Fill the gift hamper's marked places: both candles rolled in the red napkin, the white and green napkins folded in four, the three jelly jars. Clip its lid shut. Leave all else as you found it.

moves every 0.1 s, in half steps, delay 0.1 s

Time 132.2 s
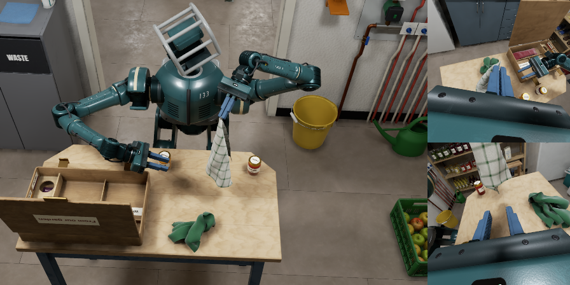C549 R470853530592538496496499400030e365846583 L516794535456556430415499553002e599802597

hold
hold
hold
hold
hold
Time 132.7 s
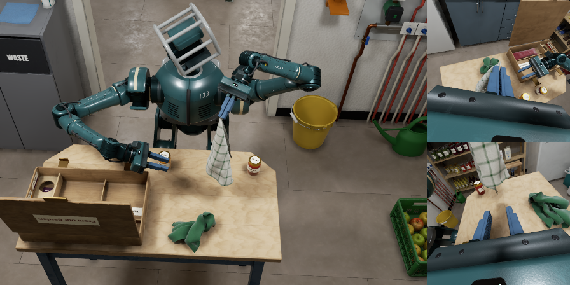C549 R470853530592538496496499400030e365846583 L516794535456556430415499553002e599802597

hold
hold
hold
hold
hold
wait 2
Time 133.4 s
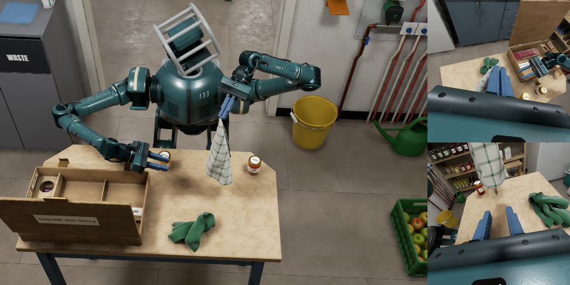C549 R470853530592538496496499400030e365846583 L516794535456556430415499553002e599802597

hold
hold
hold
hold
hold
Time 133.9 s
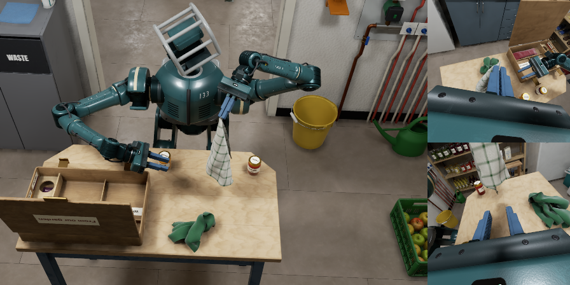C549 R470853530592538496496499400030e365846583 L516794535456556430415499553002e599802597

hold
hold
hold
hold
hold
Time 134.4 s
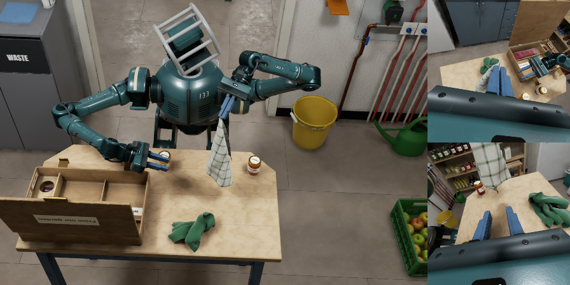C549 R470853530592538496496499400030e365846583 L516794535456556430415499553002e599802597

hold
hold
R505500497500496500500 L499500503500510500500
R511500494500490500500 L496500505500522500500
R511500492500488500500 L496500505500528500500
R511498492499490498500 L496498505500528500500
